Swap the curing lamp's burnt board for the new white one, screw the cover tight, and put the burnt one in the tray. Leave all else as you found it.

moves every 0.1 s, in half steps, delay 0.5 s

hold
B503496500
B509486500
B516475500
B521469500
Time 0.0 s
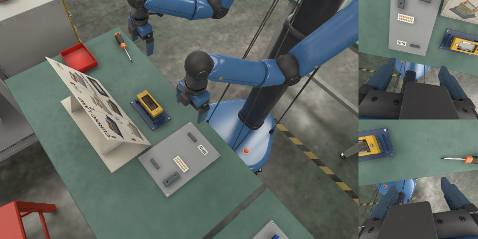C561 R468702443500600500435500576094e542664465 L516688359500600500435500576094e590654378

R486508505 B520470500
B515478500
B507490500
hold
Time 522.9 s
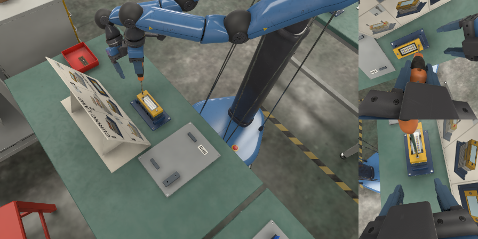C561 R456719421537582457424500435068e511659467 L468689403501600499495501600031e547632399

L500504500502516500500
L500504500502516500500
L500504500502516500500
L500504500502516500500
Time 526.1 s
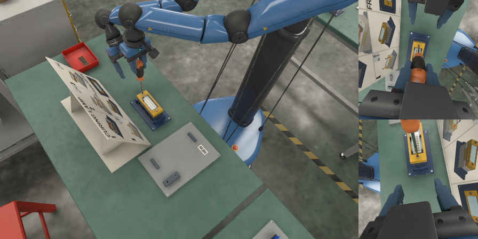C561 R456719421537582457424500435068e511659467 L468689403501600499580500560031e547632399

L502504500502516500500
L502504500502516500500
L502504504500516500500
L502504500502516500500
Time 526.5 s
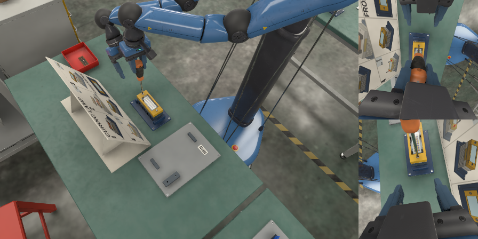C561 R456719421537582457424500435068e511659467 L468689403501600499586500550031e547632399

L502504500502516500500
L502504500502516500500
L502504504500514500500
hold
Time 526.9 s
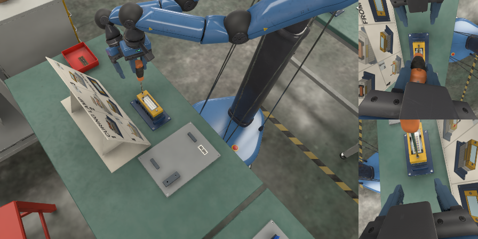C561 R456719421537582457424500435068e511659467 L468689403500600499592500540031e548632399

hold
hold
L500498500500500500500
L500496500
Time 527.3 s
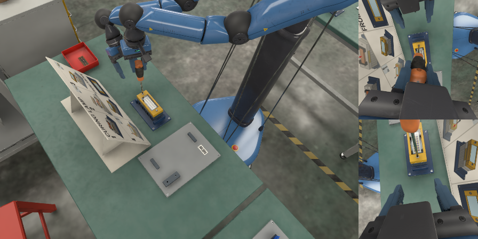C561 R456719421537582457424500435068e511659467 L468689403500600499596500529031e548633399

L500492500
L500492498502500500500
L500494498
hold
hold
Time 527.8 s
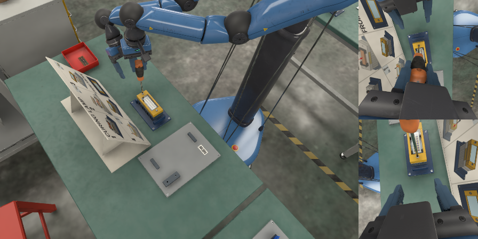C561 R456719421537582457424500435068e511659467 L468688403500600499596500528031e548633399

hold
L500498500500480500500
L500498498500446500500
L500498500498424500500
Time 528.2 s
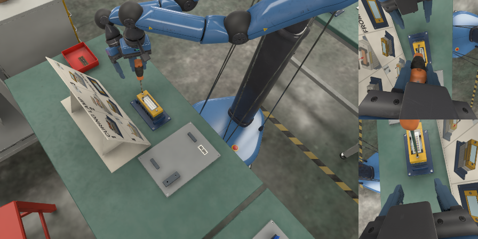C561 R456719421537582457424500435068e511659467 L468687403500600500596500528031e548632399

L502500502498416500500
L502500500500414500500
L502500498500416500500
L500498502498416500500
L500498502498414500500
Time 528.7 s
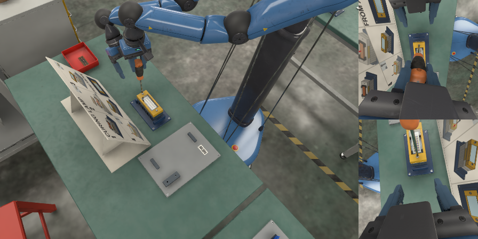C561 R456719421537582457424500435068e511659467 L468687403500600500585500553031e548632399

L502498498500414500500
L502498498500416500500
L502500500500416500500
L500500502498416500500
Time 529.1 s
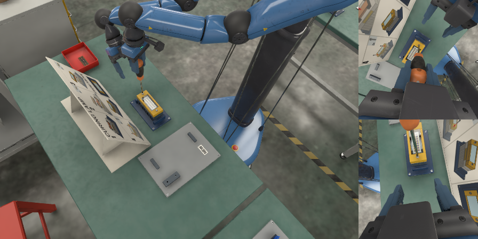C561 R456719421537582457424500435068e511659467 L468687403501600499535501594031e548632399

L500498502498414500500
L502496500500414502500
L502498500500416502500
L502500500500416500500
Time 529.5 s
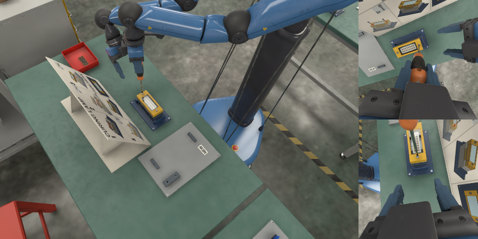C561 R456719421537582457424500435068e511659467 L468687403502600499471501596031e547632399

L502500500500434500500
L502500500500468500500
hold
L500498500
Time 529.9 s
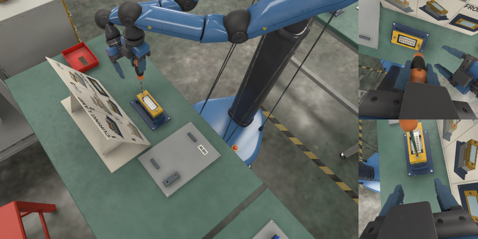C561 R456719421537582457424500435068e511659467 L468687403501600500419501558031e548632399

hold
hold
hold
hold
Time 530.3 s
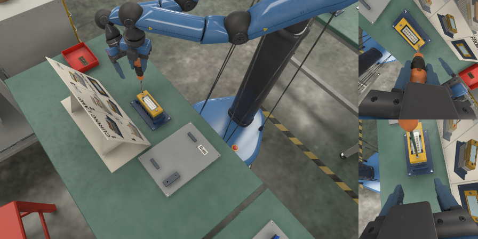C561 R456719421537582457424500435068e511659467 L469687403502600500403501523031e548632399

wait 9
L502498500
hold
L502500502
hold
hold
hold
hold
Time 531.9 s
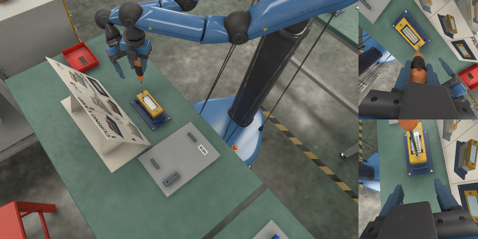C561 R456719421537582457424500435068e511659467 L469687403502600500403502524031e548632399

hold
L502498500
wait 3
L500500500
L500502500
L500504500
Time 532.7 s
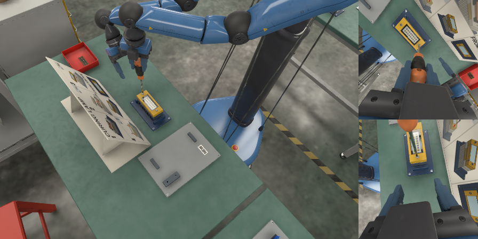C561 R456719421537582457424500435068e511659467 L469687403502600500403502524031e548633399

L500504500
L502504500
L502506500
hold
L502506500
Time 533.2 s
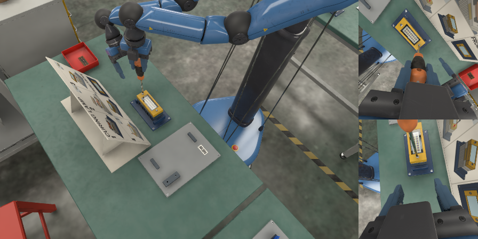C561 R456719421537582457424500435068e511659467 L469688403502600500403502524031e548633399

hold
L500506502500500498500
hold
hold
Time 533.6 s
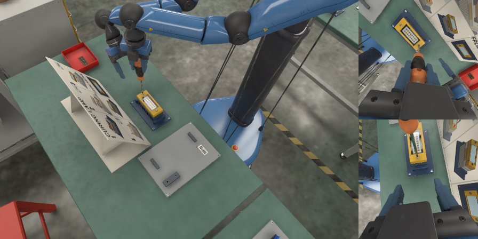C561 R456719421537582457424500435068e511659467 L469688403501600500403501524031e548633399

hold
hold
L502504500
hold
hold
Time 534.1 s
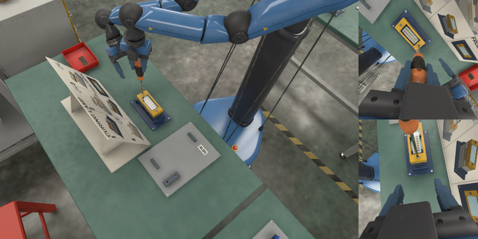C561 R456719421537582457424500435068e511659467 L469688403502600499403502524031e548632399

hold
L500498500500500500500
L500496500
L500494500
L502492500
L502494500
hold
L500498500
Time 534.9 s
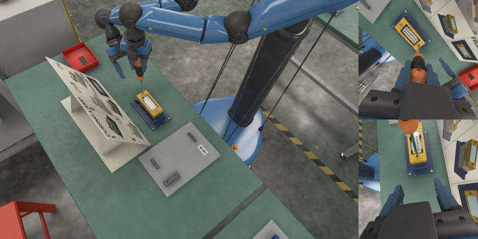C561 R456719421537582457424500435068e511659467 L469688403502600499403502524031e548632399

hold
L500498500500482500500
L500498500500450500500
L500498500500430500500
L500498500500424500500
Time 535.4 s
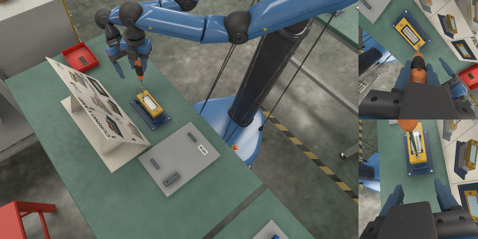C561 R456719421537582457424500435068e511659467 L469687403502600500403502524031e548632399

L500500500500442500500
L500500500500472500500
hold
hold
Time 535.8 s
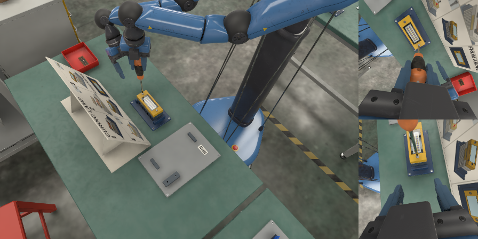C561 R456719421537582457424500435068e511659467 L469687403502600500400502492031e548632399

hold
hold
L502498500
hold
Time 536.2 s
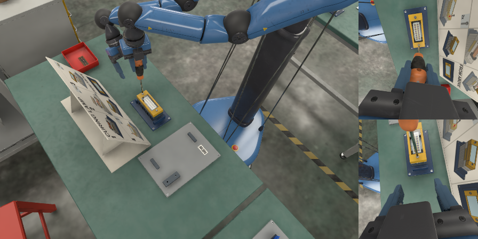C561 R456719421537582457424500435068e511659467 L469687403502600500406502465031e547632399

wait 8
L502502500
L502504500
L500504500
L500504500
L500504500
L500504500
L500504500
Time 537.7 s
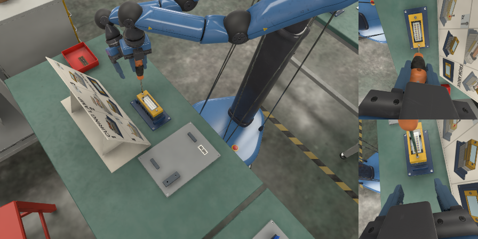C561 R456719421537582457424500435068e511659467 L469688403502600500406502465031e548632399

L502506500
hold
hold
L500504500
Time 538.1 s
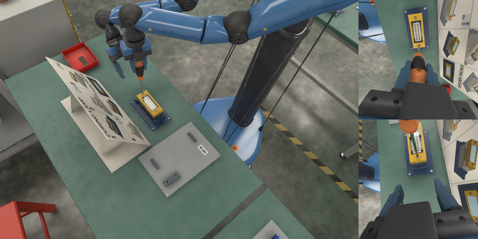C561 R456719421537582457424500435068e511659467 L469689403502600501406502465031e547632399

hold
hold
hold
hold
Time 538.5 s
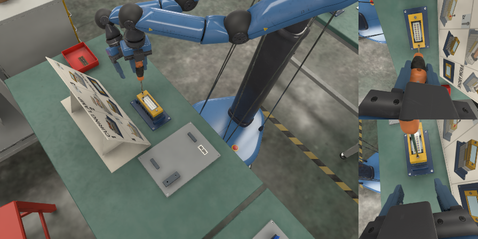C561 R456719421537582457424500435068e511659467 L469689403502600500406502465031e548632399

L502506500
hold
hold
L500504500
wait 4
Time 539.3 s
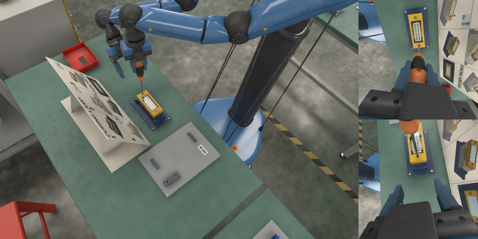C561 R456719421537582457424500435068e511659467 L469689403502600500406502465031e548632399

hold
hold
L500506500
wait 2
L502504500
hold
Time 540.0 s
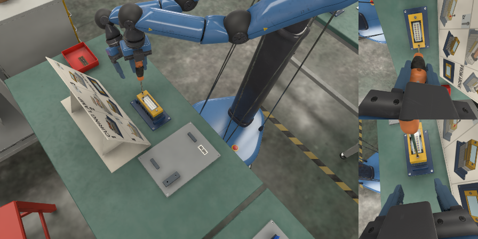C561 R456719421537582457424500435068e511659467 L469689403502600500406502465031e547632399

hold
L500506500
hold
hold
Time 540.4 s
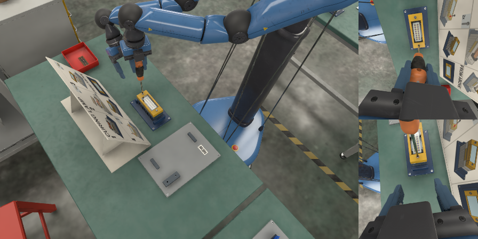C561 R456719421537582457424500435068e511659467 L469689403502600500406502465031e547632399

hold
hold
L502508500
hold
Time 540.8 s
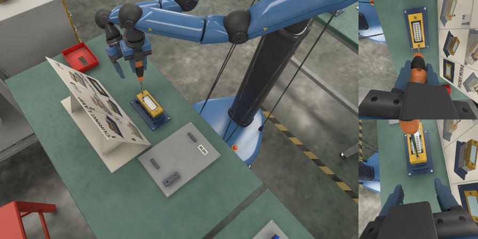C561 R456719421537582457424500435068e511659467 L469689403502600500406502465031e547632399

L502508500500508500500
L502510500500522500500
L502510500500534500500
L502510500500536500500
L502510500500536500500
L502510500500536500500
L498510500500536498500
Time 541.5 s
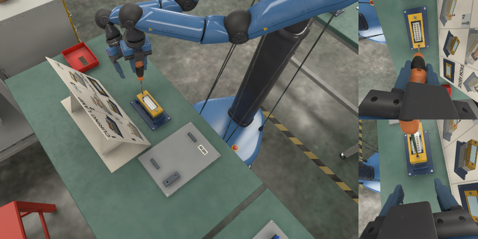C561 R456719421537582457424500435068e511659467 L469689403502600500405502470031e548632399

L498510500500538498500
L502510498502538500500
L502510498502536500500
L502510500500536500500
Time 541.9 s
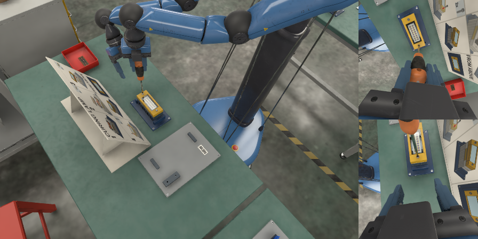C561 R456719421537582457424500435068e511659467 L469689403501600500400501496031e548632399

L502508500500536500500
L502508500500536500500
L502510500500536500500
L502510500500536500500
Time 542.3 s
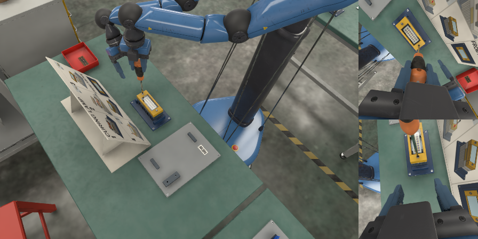C561 R456719421537582457424500435068e511659467 L469689403502600500403502524031e547632399

L502510500500536500500
L502510498502538500500
L498510498502538498500
L498510500500536498500
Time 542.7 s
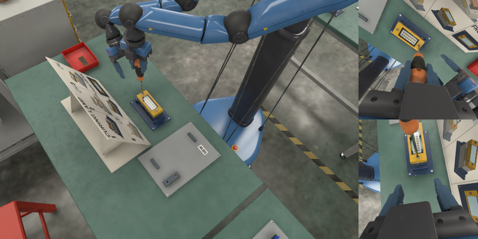C561 R456719421537582457424500435068e511659467 L469689403502600499413502549031e548632399

L502510500500536500500
L502510500500536500500
L502510500500536500500
L502508500500536500500
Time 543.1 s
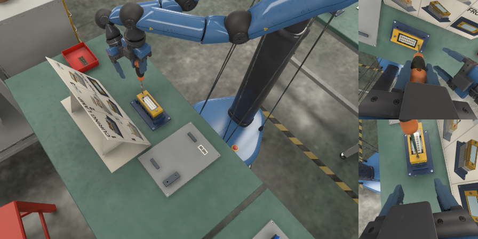C561 R456719421537582457424500435068e511659467 L469689403501600499430501571031e547632399

L502508498502536500500
L502510498502536500500
L502510500500538500500
L502510500500538500500
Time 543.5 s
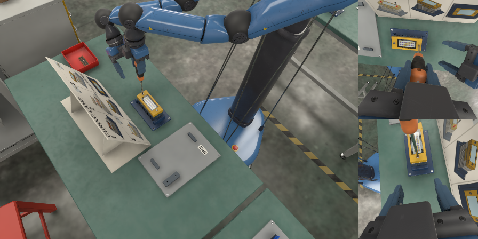C561 R456719421537582457424500435068e511659467 L468689403502600499451502587031e547632399

L502510500500536500500
L502510500500536500500
L502510500500536500500
L500510500500536498500
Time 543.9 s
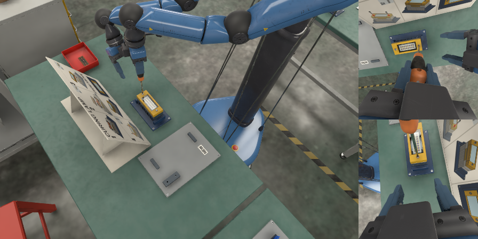C561 R456719421537582457424500435068e511659467 L469689403501600499477501597031e548632399

L500510500500536498500
L502510500500536500500
L502510498502536500500
L502510496502538500500
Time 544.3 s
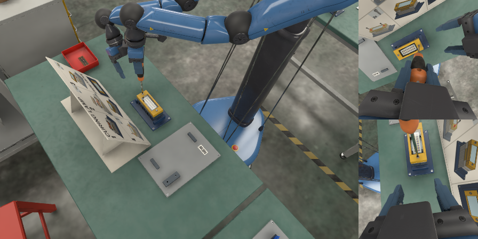C561 R456719421537582457424500435068e511659467 L469689403500600499504501600031e548633399

L502510500500538500500
L502510500500536500500
L502510500500536500500
L502510500500536500500
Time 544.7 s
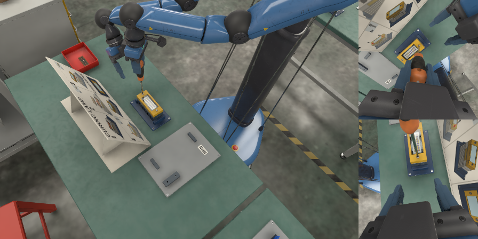C561 R456719421537582457424500435068e511659467 L469689403500600499531501595031e548633399

L500510500500536498500
L500508500500536498500
L504510500500536500500
L502510500500536500500
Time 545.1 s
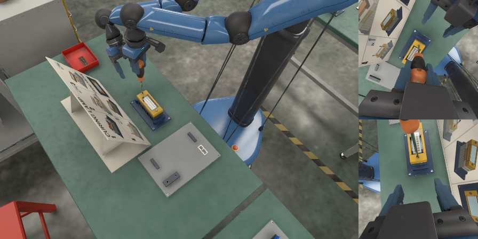C561 R456719421537582457424500435068e511659467 L469689403500600499556501583031e548633399

L502510496502538500500
L502510496502538500500
L502510500500536500500
L500508502498536498500
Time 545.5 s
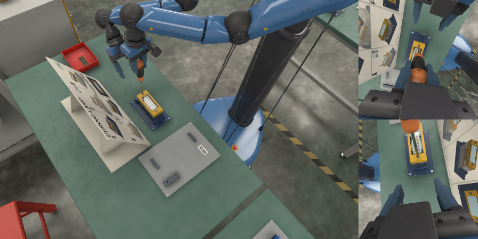C561 R456719421537582457424500435068e511659467 L469689403500600499576501565031e548633399

L500510500500536498500
L504510500500536500500
L502510500500536500500
L502510500500536500500
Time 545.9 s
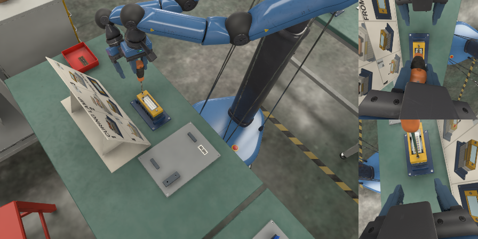C561 R456719421537582457424500435068e511659467 L469689403499600500591501542031e549633399

L500508500500536498500
L500508500500538498500
L504510500500538500500
L502510496502536500500
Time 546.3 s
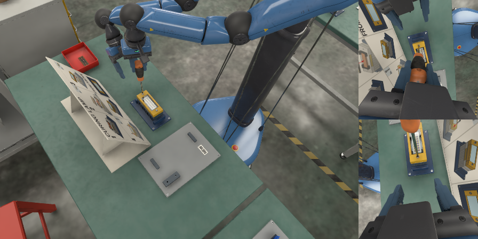C561 R456719421537582457424500435068e511659467 L469689403499600500599501516031e549633399

L500510496502536498500
L502510500500536500500
L502508504498536500500
L502510500500536500500
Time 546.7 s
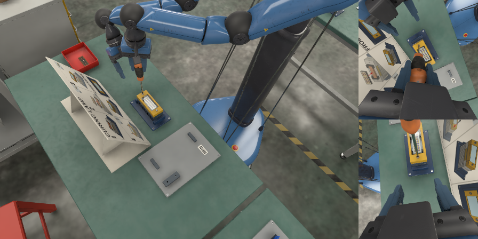C561 R456719421537582457424500435068e511659467 L469689403500600500599500488031e549633399

L500510500500536498500
L504510500500536500500
L504510500500538500500
L504510496502538500500
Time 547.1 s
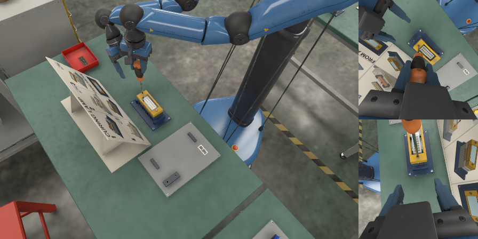C561 R456719421537582457424500435068e511659467 L469689403499600500592501462031e548633399

L500510496502536498500
L500504500500526498500
L500498502498508498500
L502498500500496500500
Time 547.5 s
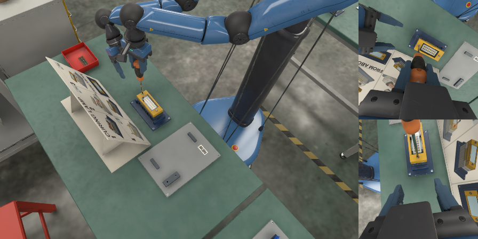C561 R456719421537582457424500435068e511659467 L469689403499600500579501438031e549634399

L502496500500492500500
L502496500500492500500
L502494500
hold
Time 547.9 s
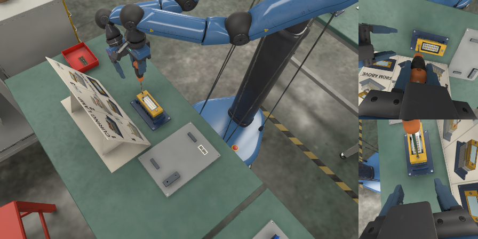C561 R456719421537582457424500435068e511659467 L469689403500600501563501423031e548633399

L500494500
hold
hold
hold
